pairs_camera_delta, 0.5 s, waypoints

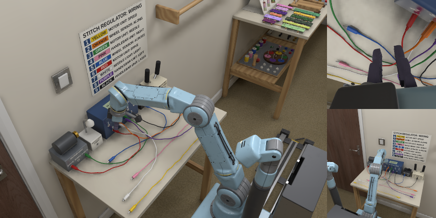R -209 78 1343, -19 73 66, -1 -67 74, 20. Base. Camera 1939, -1 -74 -67

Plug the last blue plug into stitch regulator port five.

position x=-5 y=+62 z=-25 rotation rx=-0.6 ry=-25.9 rz=-20.9 | base forward=+0 left=+0 turn_left=+0.0
